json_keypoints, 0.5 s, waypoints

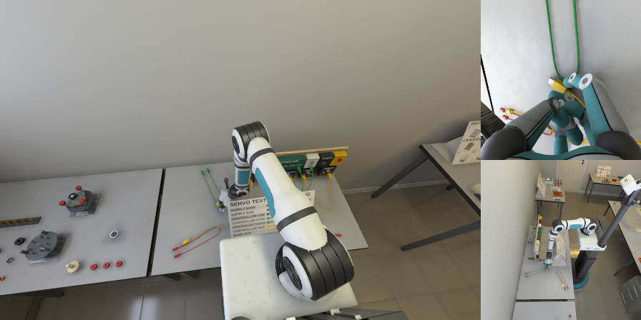R 487 229 823, 9 50 -86, -70 -58 -41, 27, tips 0 33 86, 19 -6 147, -6 -11 125, -12 16 147, 18 6 101. Base. Camera 16 178 1874, 59 -9 -80, -14 -99 0
{"arm": {"points": [475.9, 168.5, 926.5, 503.7, 242.4, 833.1, 470.4, 215.0, 813.5], "thumb": [0.0, 32.7, 86.4], "index": [19.4, -6.3, 147.0], "middle": [-5.5, -10.6, 124.7], "ring": [-12.1, 16.3, 146.7], "little": [18.3, 5.9, 101.1]}, "base": [0.0, 0.0, 0.000]}

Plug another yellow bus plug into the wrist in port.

{"arm": {"points": [475.4, 168.1, 921.2, 504.6, 243.0, 828.6, 469.1, 213.7, 807.5], "thumb": [0.0, 28.0, 99.9], "index": [12.1, -4.3, 144.3], "middle": [-14.9, -19.5, 106.5], "ring": [-7.5, 10.3, 144.1], "little": [20.5, 7.2, 90.5]}, "base": [0.1, 0.0, 0.000]}
